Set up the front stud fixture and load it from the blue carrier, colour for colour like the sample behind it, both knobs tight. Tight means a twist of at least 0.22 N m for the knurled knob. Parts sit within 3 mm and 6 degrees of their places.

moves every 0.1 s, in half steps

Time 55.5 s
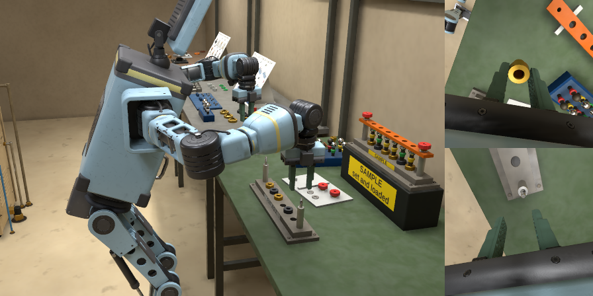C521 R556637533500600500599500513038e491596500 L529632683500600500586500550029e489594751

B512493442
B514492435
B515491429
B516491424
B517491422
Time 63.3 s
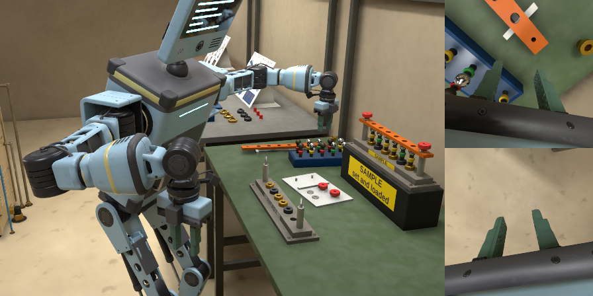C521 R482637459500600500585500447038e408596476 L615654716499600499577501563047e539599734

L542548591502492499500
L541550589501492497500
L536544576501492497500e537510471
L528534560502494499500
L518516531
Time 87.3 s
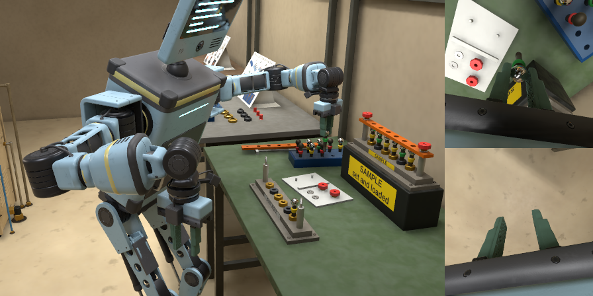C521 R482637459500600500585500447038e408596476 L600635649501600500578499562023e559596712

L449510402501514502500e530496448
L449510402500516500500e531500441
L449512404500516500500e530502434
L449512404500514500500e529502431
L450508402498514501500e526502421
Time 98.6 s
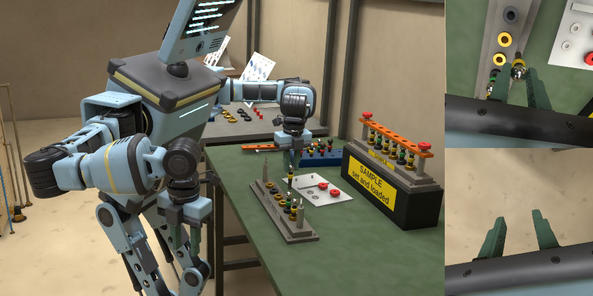C521 R482638459500600500585500447038e408597476 L558644585500600500596500530023e571598659

L464506444498512501500
L480504469
L493500490499502498500
hold
L501498502500500500500
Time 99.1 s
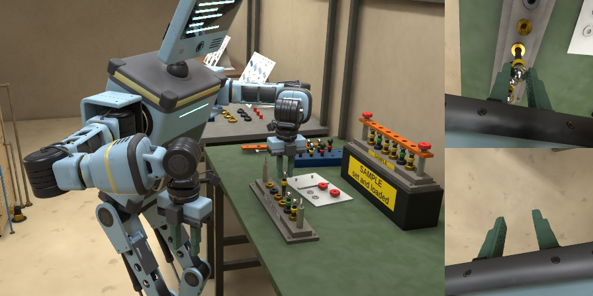C521 R482637459500600500585500447038e408597476 L551645575500600500597500523023e570598650

L500502500
L500514500
L500526500499500498500
L500526500
L500524500499500498500
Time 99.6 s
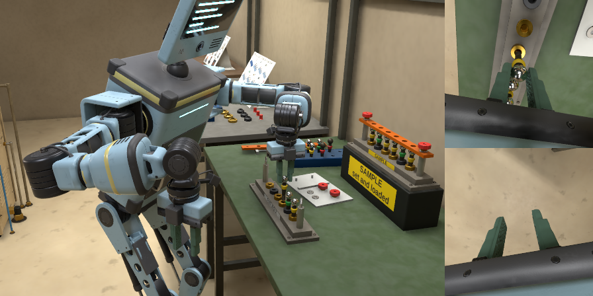C521 R482638459500600500585500447038e408597476 L551649575501600500597499523023e570601650

L500524500
L501526502e500506500
L500528500
L500528500
L500516500
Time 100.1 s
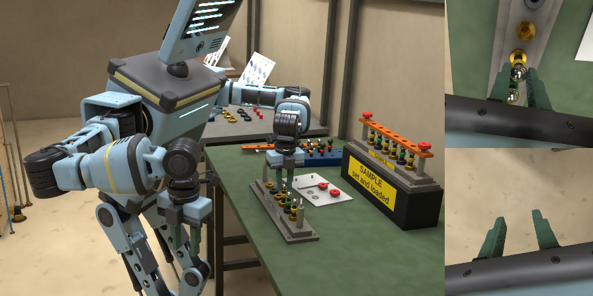C521 R482638459500600500585500447038e408597476 L551657575501600500597499523023e570604651

hold
hold
L498500501500500500512
hold
hold
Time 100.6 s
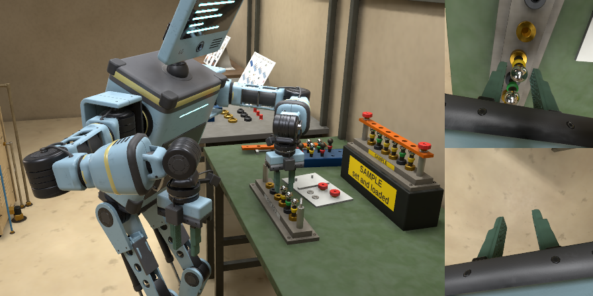C521 R482637459500600500585500447038e408597476 L551657575501600500597499523035e570604651

hold
L502496499
L502472499
L506446504
L535448524
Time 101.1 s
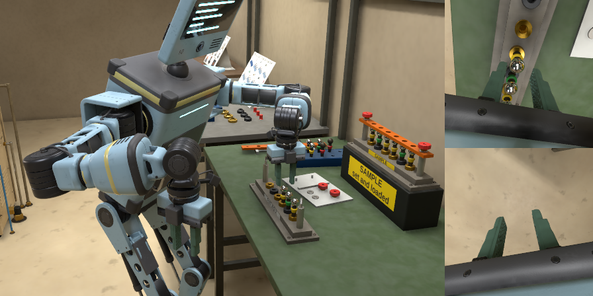C521 R482637459500600500585500447038e408597476 L553650576501600499597499523035e570601651

L567466547
L585484559501502502500
L590492561e505490566
L591498563e501492563
L591496563e499496557
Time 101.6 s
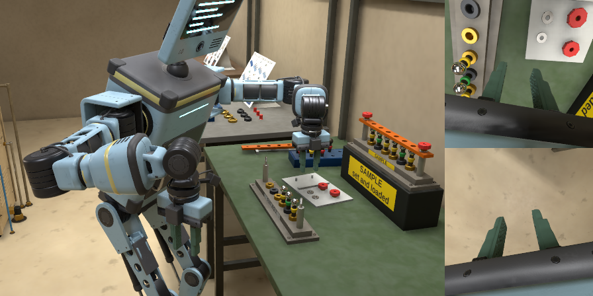C521 R482637459500600500585500447038e408597476 L576646592501600500598500522035e572598668

L592498565e497498554
L590498561501502502500
L577498551
L557498541
L532498523
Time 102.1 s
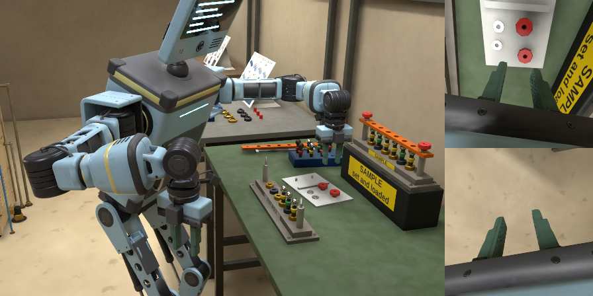C521 R482638459500600500585500447038e408596476 L595646605499600500598501521035e571598678

hold
hold
hold
hold
B500500501
B501498507
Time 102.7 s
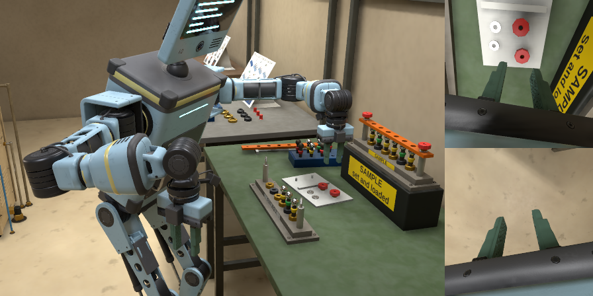C521 R482637459500600500585500447038e408596476 L597646606500600500598500521035e571598679

B504493518
B508488532
B511484544
B513480555
B515477563
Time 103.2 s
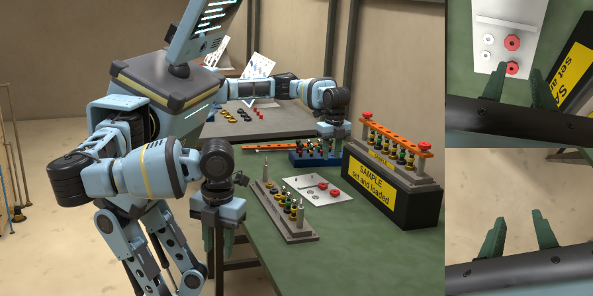C521 R504637457500600500591500458038e428596464 L598646617500600500594500534035e563598687

B517475570
B519474574
B520473577
B519473575
B517475571
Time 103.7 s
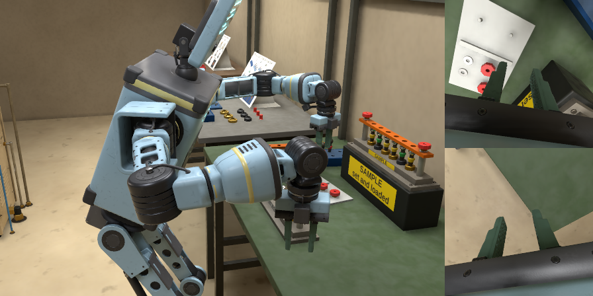C521 R545638461500600500598500482038e474596448 L596646639500600500583500556035e543598699

B516477566
B514480558
B512483549
B509487537
B506491524
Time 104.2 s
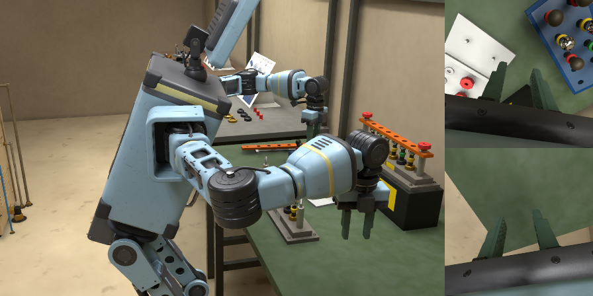C521 R579638473499600500600501504038e510596445 L590646658500600500569500573035e526598705

B502495512
hold
hold
hold
hold
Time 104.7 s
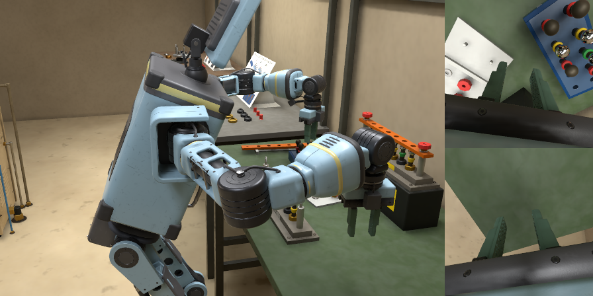C521 R583637475500600500600500507038e514596445 L588646661500600500566500575035e525598705

hold
hold
hold
L506504519
L514508542
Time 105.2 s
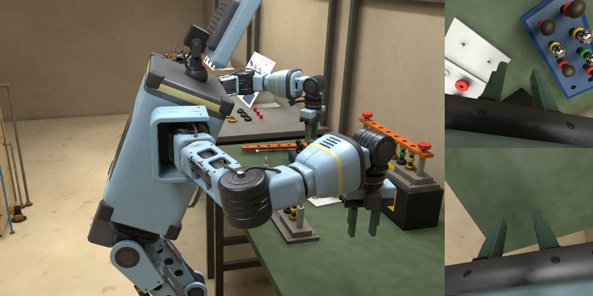C521 R583638475500600500600500507038e514596445 L589646664500600500566500575035e524598705

L518512562
L522514571
L519512564
L514510546
L508506523
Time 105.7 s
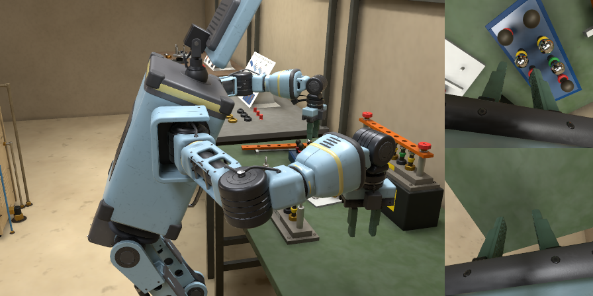C521 R583637475500600500600500507038e514596445 L594649679500600499566501575035e522600707

L503502507
hold
hold
L500520500
L501540502
L501550502
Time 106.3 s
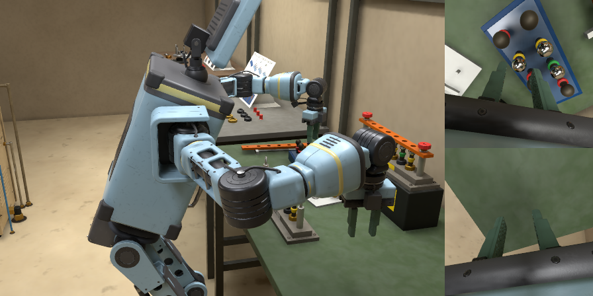C521 R583638475500600500600500507038e514596445 L595654679500600500566500575035e522602707

L500540500e498510501
L500524500
hold
hold
L500500500500502500465
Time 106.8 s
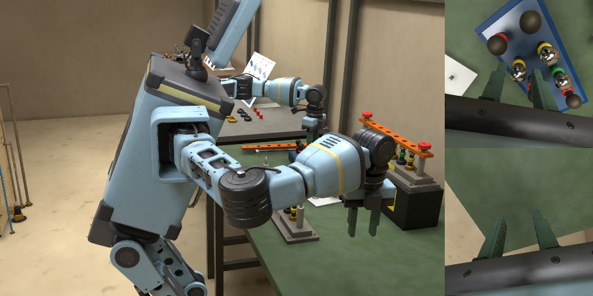C521 R583637475500600500600500507038e514596445 L595659679500600500566500575035e522604707

hold
L500500500500500500500
hold
hold
hold
L500472500
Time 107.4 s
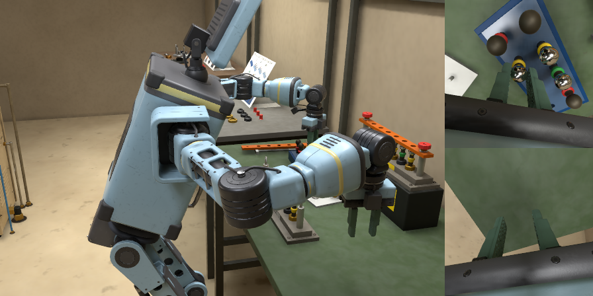C521 R583637475500600500600500507038e514597445 L595659679500600500567500575023e522604707

L500442500
L500416500
L498408496
L494408485500502500500
L486420469500506500500e506460493
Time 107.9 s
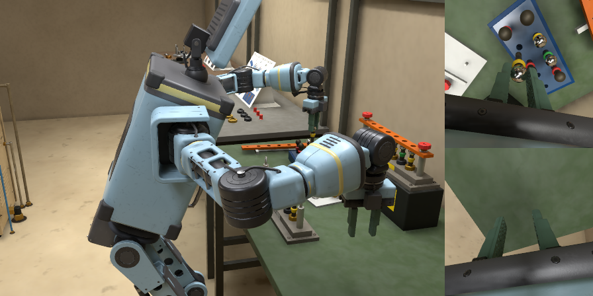C521 R583637475500600500600500507038e514596445 L594639678500600500567500574023e522596707

L472456440500512500500
L459492416500516500500
L454514405501518502500
L456514404500518500500
L453514403498518501500e517504484
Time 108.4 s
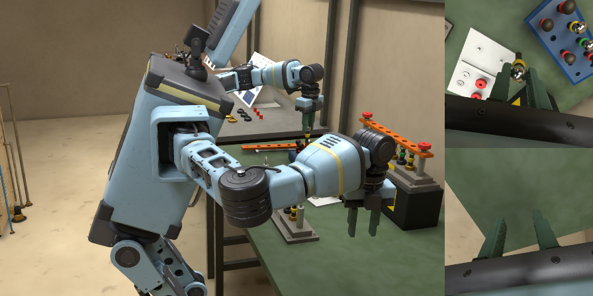C521 R583638475500600500600500507038e514596445 L584635657500600501577499564023e524594705

L453514403498518501500e523500477
L453514403498518501500
L454512405500518500500
L454512405500518500500
L456514404498518501500
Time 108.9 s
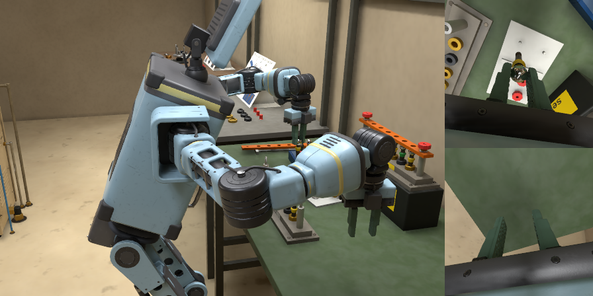C521 R583637475500600500600500507038e514596445 L571639631501600500587499550023e531595697

L454514405498518501500e536502447
L455512406500518500500e536498443
L454512405500518500500e536502434
L454514405500518500500e536506427
L456514404500518500500e533504426
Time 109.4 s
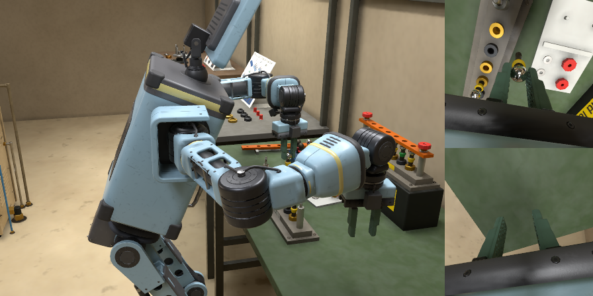C521 R583637475500600500600500507038e514596445 L558643605500600500594499534023e541596680

L455514408498518501500e529504422
L461510421498516501500
L471508439500512500500
L486504467
hold
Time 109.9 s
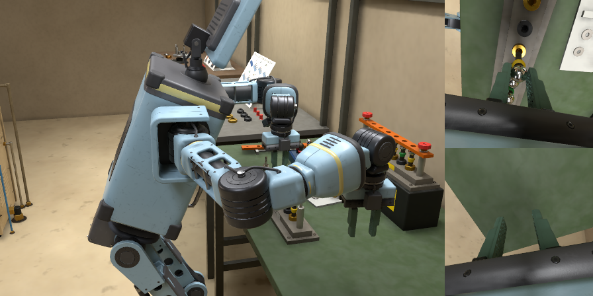C521 R583638475500600500600500507038e514596445 L549645586500600501597500523023e546597664

L501500502498500501500
hold
L500500500
L500512500
L503524501
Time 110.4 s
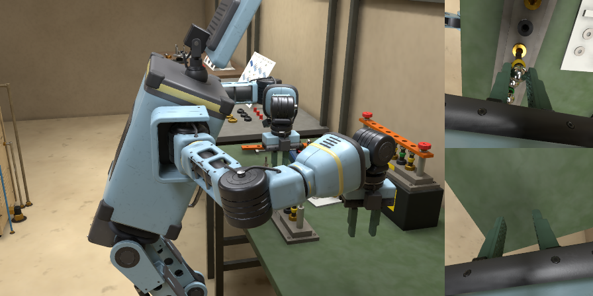C521 R583637475500600500600500507038e514596445 L549646586500600500597500523023e546598664

L503528501
L501524502499500498500
L500522500
L500524500
L500528500
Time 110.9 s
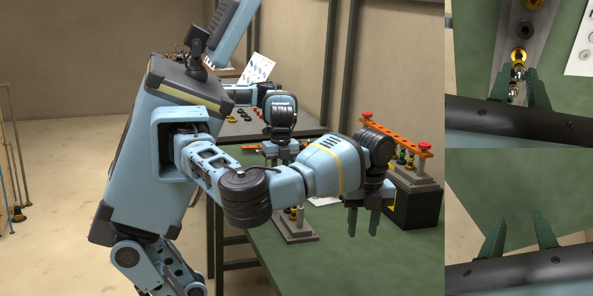C521 R583637475500600500600500507038e514596445 L549654586501600499597499523023e546602665

L500528500
L500518500
hold
hold
L500500500500500500512
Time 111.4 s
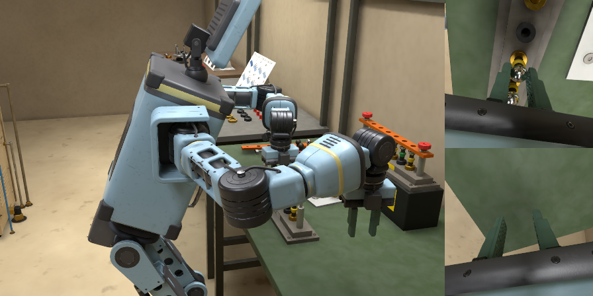C521 R583637475500600500600500507038e514596445 L549658586501600500597499523023e546605665

hold
hold
hold
L500496500
L500472500
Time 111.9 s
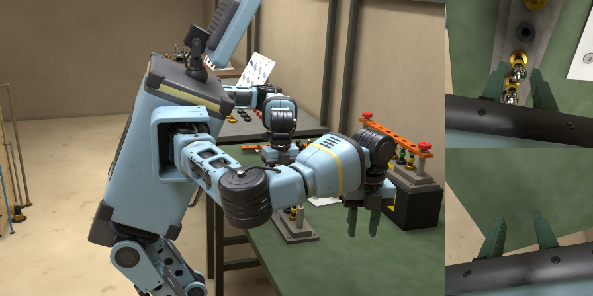C521 R583638475500600500600500507038e514596445 L549657587501600500597499523035e546605665

L502450505
L516450532500494500500
L533466564500488500500
L541484584501486502500e477486573
L546496591501486502500e472492576
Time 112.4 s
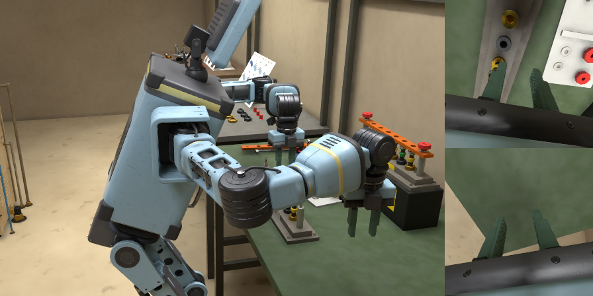C521 R583638475500600500600500507038e514597445 L557647601500600500595500531035e543599675

L549500592500484500500e467498574
L546502591500484500500e466502567
L547502593500484500500e466500561
L548504595502484499500
L549500592502486499500
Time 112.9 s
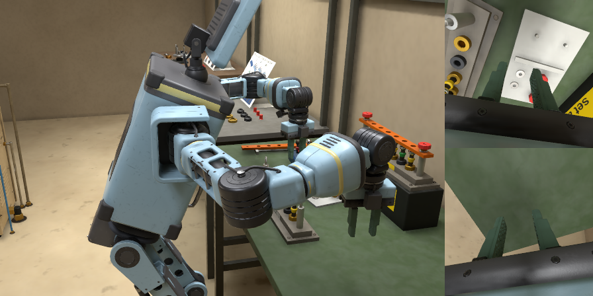C521 R583637475500600500600500507038e514596445 L570648626501600500590500545035e534599693

L547504593501486502500
L550502594500484500500
L547502593502484499500
L546502591502484499500
L549502592500484500500e481494521
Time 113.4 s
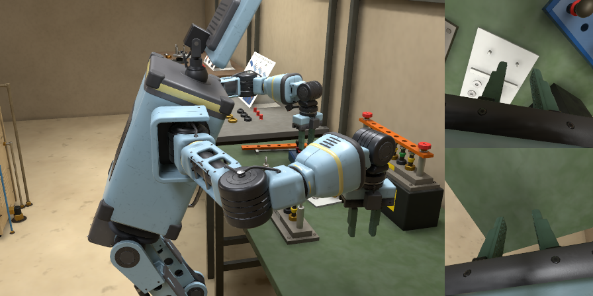C521 R583637475500600500600500507038e514596445 L582648648500600500583500556035e526600703

L549502592500484500500e485492515
L548502595502484499500
L547502593502486499500
L548504595500484500500
L549502592500484500500
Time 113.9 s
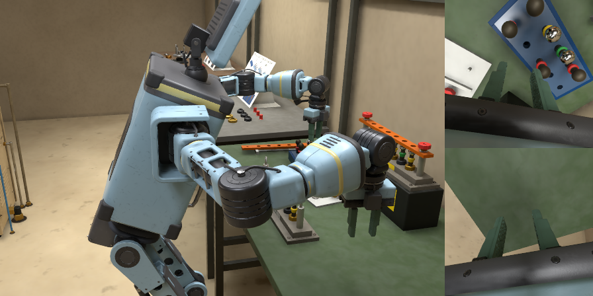C521 R583638475500600500600500507038e514596445 L595649674499600499574501567035e524599705

L548502590502486499500
L541500574502488499500
L531500556502490499500
L517500530
L507500510501498497500
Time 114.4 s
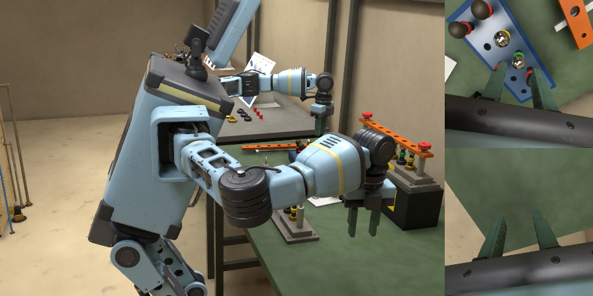C521 R583638475500600500600500507038e514596445 L605649691499600500567501574035e528599701

hold
hold
L501520497
L501540497e500512500
L499548498e504514500
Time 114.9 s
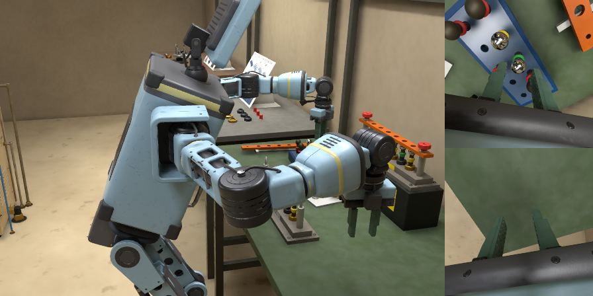C521 R583638475500600500600500507038e514596445 L605655691500600500567500575035e528601701

L500540500
L500524500
hold
hold
L499500498500500500465
hold
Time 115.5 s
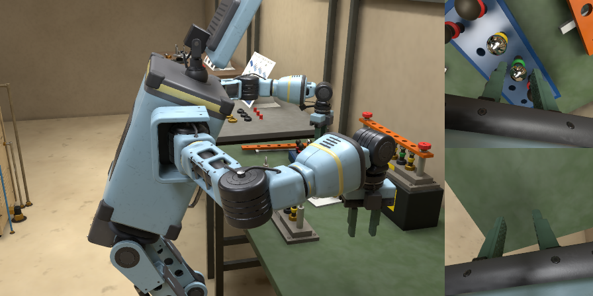C521 R583637475500600500600500507038e514597445 L605659691500600500567500575034e528603701

hold
hold
hold
hold
L501472502
L501440502
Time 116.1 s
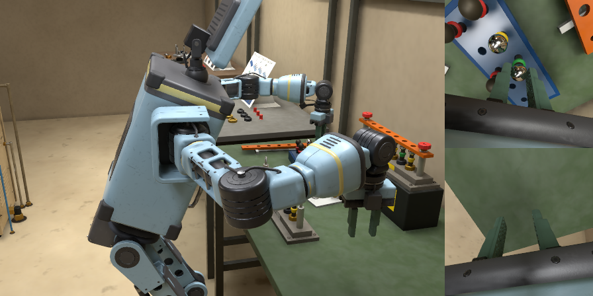C521 R583638475500600500600500507038e514597445 L605657691500600500566500575023e528602701

L502412499
L498404495
L485406476500504500500
L470422452500510500500e488462512
L456458430501514502500
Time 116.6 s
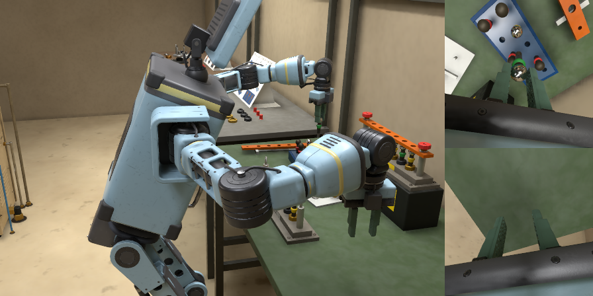C521 R583637475500600500600500507038e514597445 L601633684501600500570499571023e526592703

L448488411499516503500
L443510405498518501500
L440514404498518501500
L440516404498518501500e497506503
L442516403498518501500e505502496
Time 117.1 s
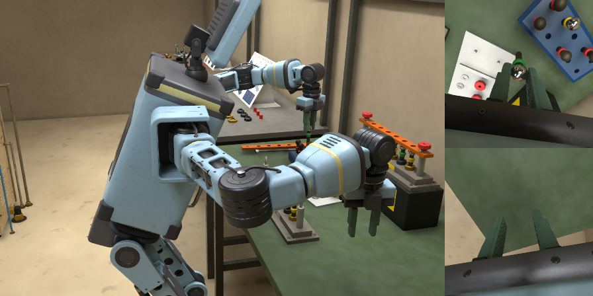C521 R583637475500600500600500507038e514596445 L585635659501600500581499559023e523593706

L442516403498518501500
L440516404501518502500
L443516405501518502500
L443516405498518501500
L443516405498518501500
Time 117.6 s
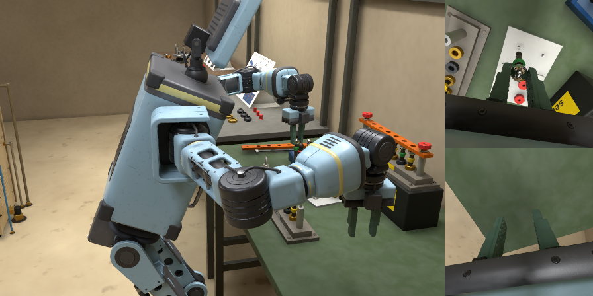C521 R583637475500600500600500507038e514597445 L569639634500600500589500545023e528595701

L441514406500516500500e532500460
L443514405500516500500e536498452
L444514407498518501500e537502445
L443516405498518501500
L445514410498518501500
